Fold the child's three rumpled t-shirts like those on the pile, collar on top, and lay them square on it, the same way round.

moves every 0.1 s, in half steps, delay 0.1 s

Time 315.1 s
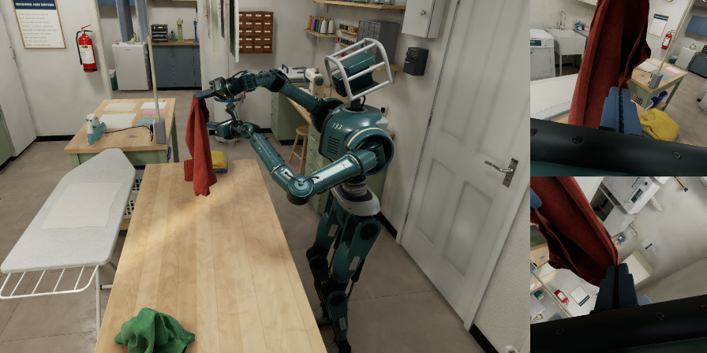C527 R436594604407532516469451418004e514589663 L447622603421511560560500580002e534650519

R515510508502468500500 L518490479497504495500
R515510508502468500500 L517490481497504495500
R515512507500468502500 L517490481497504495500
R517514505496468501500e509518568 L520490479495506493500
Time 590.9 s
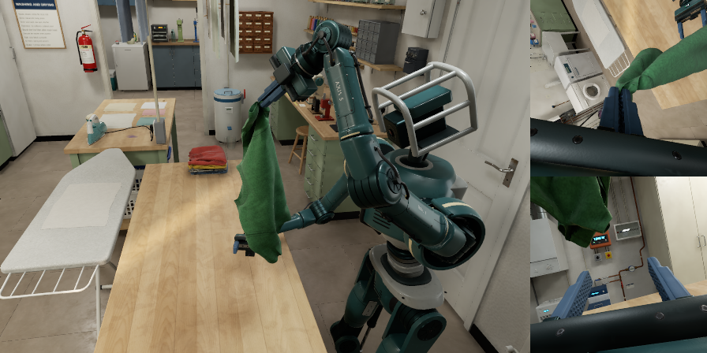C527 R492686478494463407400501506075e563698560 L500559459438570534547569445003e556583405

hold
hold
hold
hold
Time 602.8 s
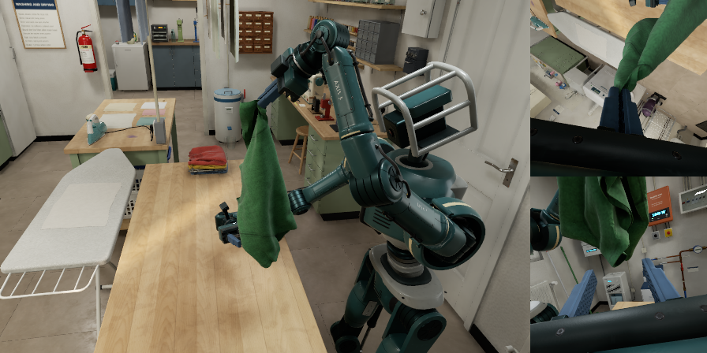C527 R494671471546474415412501452062e537682551 L500559459438571534503545411003e556582405

R516488462
R514492476
R508496487
R503498494
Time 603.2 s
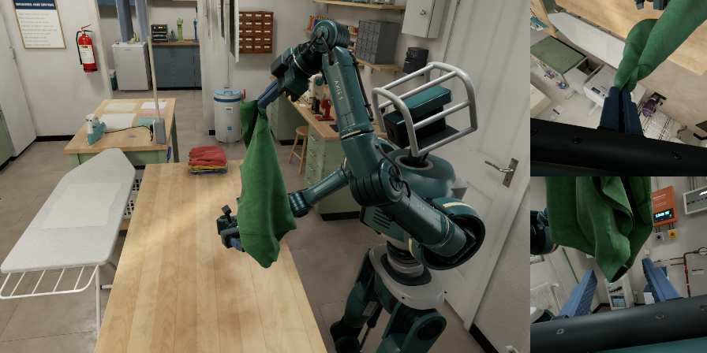C527 R497669464546473416413501452062e537682547 L500559459438571534503545411003e556582405

hold
hold
hold
R500500500500500500460
R500500500500500500460
R500500500500500500460
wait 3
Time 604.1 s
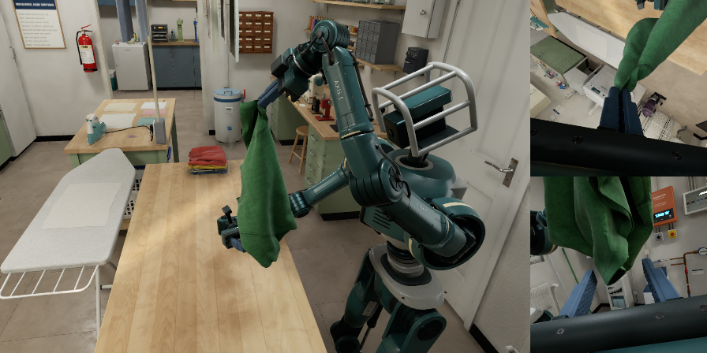C527 R498668464546473416412501452058e537682547 L500559459438571534503545411003e556582405

R500500500500500500460
R500500500500500500460
R500500500500500500464
hold
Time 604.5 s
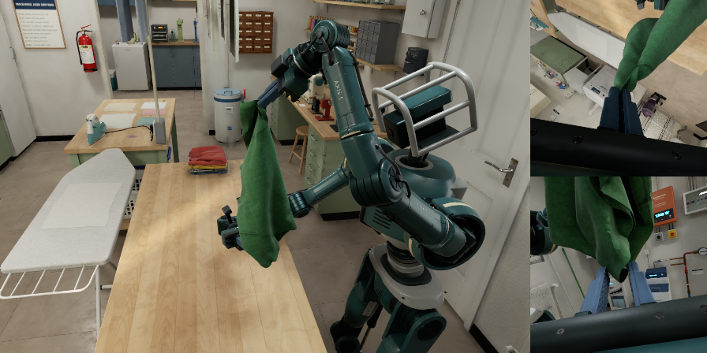C527 R498668464546473416412501452022e537682547 L500559459438571534503545411003e556582405

hold
hold
hold
hold
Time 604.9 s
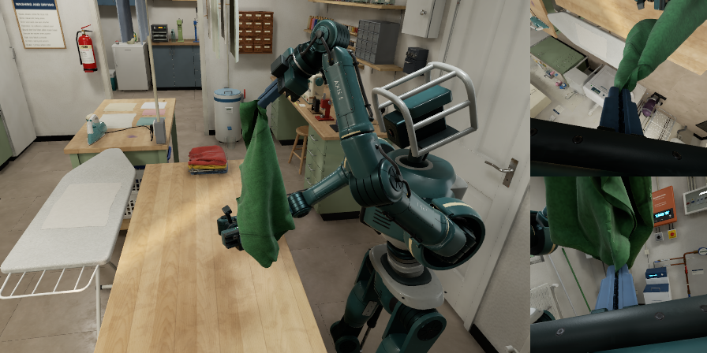C527 R498668464546473416412501452003e537682547 L500559459438571534503545411003e556582405

hold
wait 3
R499498504 L501500496502500500500
R498496510502502500500 L504502490504498499500
R499494516504504501500 L505504479510494498500
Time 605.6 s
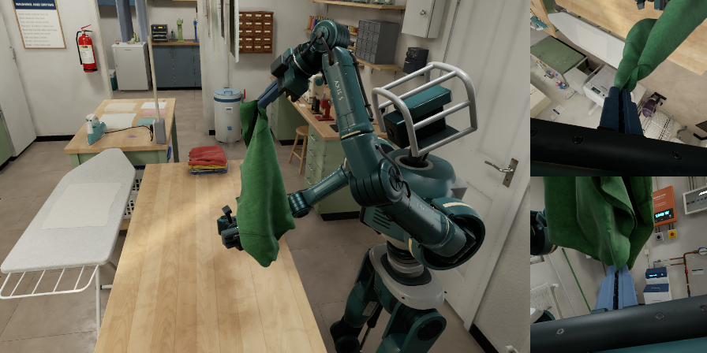C527 R498668464546473416412501452003e537682547 L500559459438571535503546411003e556583405

R499490522506506503500 L507506469515492496500
R497484530506508503500 L507510457521490493500
R494478536508508503500 L508516447526488492500
R494472536508508503500 L509520445526486492500
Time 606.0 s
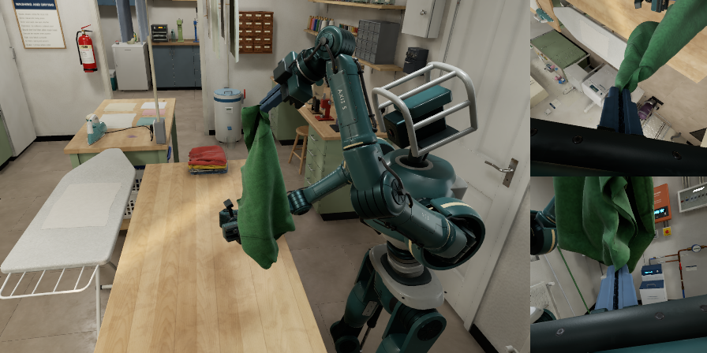C527 R497666469543477413410501456003e539683553 L501560453438568539509555417003e556587398

R495466534507510505500e503484547 L511522445526484492500
R495462532510510504500 L510526447528486490500
R495460532510510504500 L508530447528486490500
R493458531510510504500 L509534443528488490500
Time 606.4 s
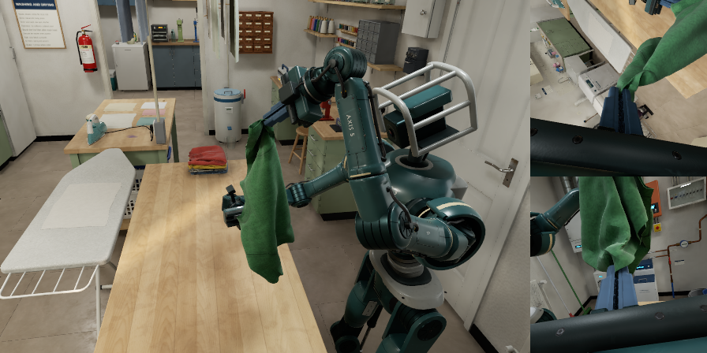C527 R496659476537484409408501462003e539680563 L503565441437563545521569431003e557596386

R493456529512510504500 L512538439526490488500
R493448529514510504500 L512540437526490488500e527556442
R494446527514510504500 L514542437524492490500
R496442526514508504500 L516546438524492490500
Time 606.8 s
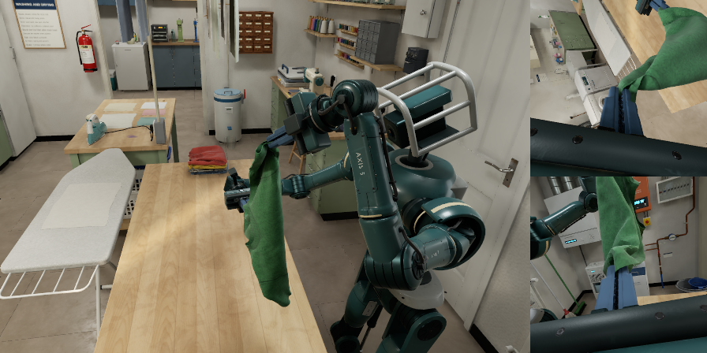C527 R494650482531493405405501469003e539674571 L506573428438558552532580449003e561608374

R496440526512508502500 L516548440524492490500
R496436526512508502500e491454531 L515550444524494490500
R496434526512508504500 L514554448524494490500
R496434524512510504500 L512558451524492488500
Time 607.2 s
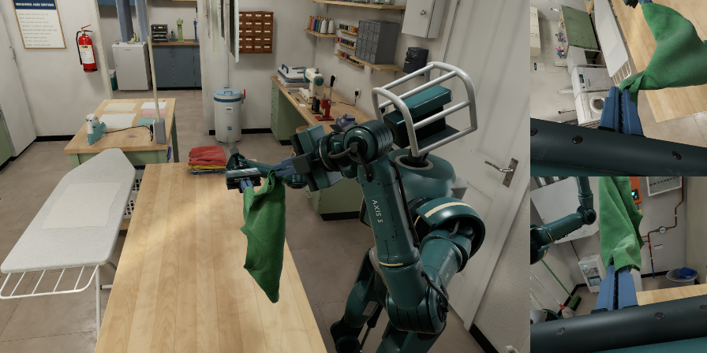C527 R493637488525503403403502475003e537666578 L509583416438552559540585466003e570622363

R496434524514510504500 L507566455524492488500
R497432520514510504500 L506568464526492488500
R498432512514510502500 L503566478526492488500
R501434506516508502500 L504564490527492486500
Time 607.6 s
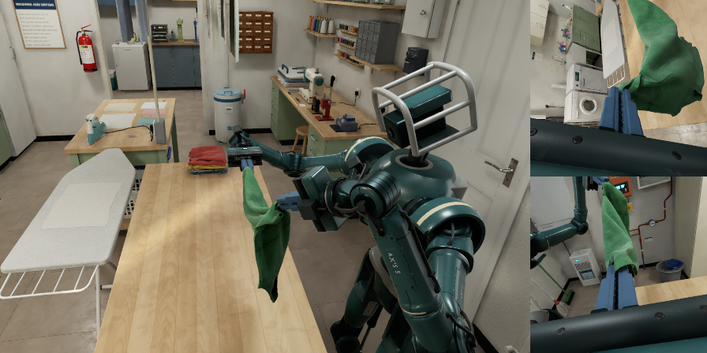C527 R492623493518513402402501482003e535656582 L511596406439546564548586485003e582635356

R504438501516508502500e482440501 L502566500527496482500e555538484
R506438491516508502500 L499568506527498480500
R507438483518508501500 L498572510525498482500
R508438475518506501500 L500574512525498482500
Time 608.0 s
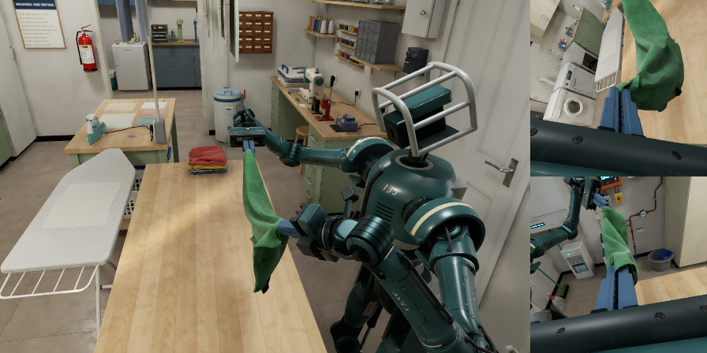C527 R493609493512525404401501488003e531643582 L511611406441539571559581504003e593644353

R509436471516506501500 L500574512525498482500
R507438467516506501500 L498576516525498482500
R505442466518508503500 L497578520525498482500
R506446464518508503500 L497576522525496482500e530532505
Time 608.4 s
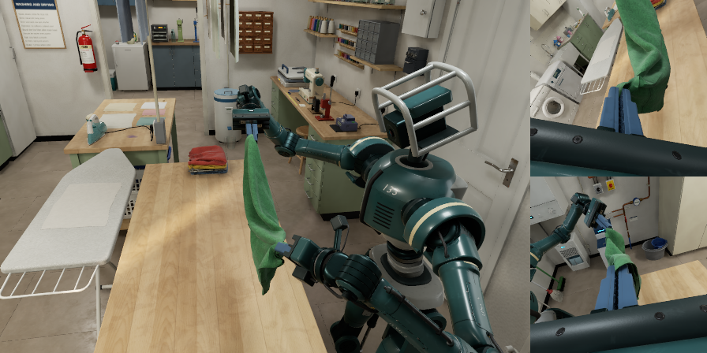C527 R495594486507539408400502493003e524626573 L511629409445532577569569521003e603654353

R506450464516508501500e492428462 L497570522525496482500
R508454465516506501500 L495568521525498482500
R505458466518506503500 L492564523527498482500
R505462466516506502500 L492560527525500480500
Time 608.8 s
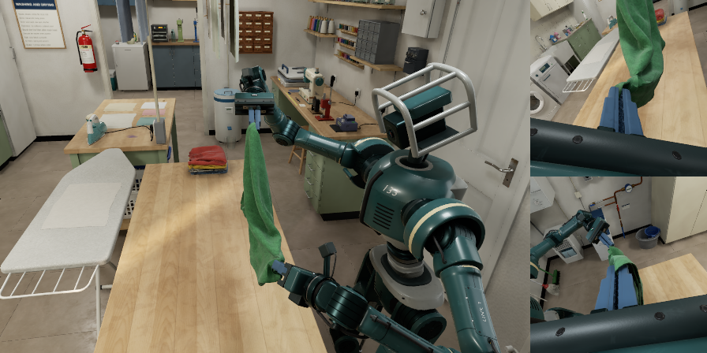C527 R496585480503549413400501497003e523615566 L510642413446525581576556533003e606660354

R505466468512506500500 L493554533522502477500
R507468471512506500500 L491552545522502477500e489528519
R507472471512506500500 L492550553522502477500
R507474471512506500500 L493544558522502477500
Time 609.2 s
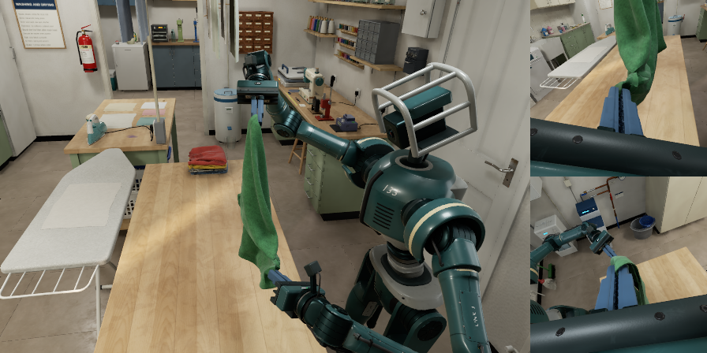C527 R497577473499558419400500501003e524603557 L508654420450518585583536541003e605668358

R505478470512506500500 L492540562522504477500
R502482472510506500500 L491532555519502481500
R501488478508504499500 L491526543515502484500
R502494486 L494518527508502489500
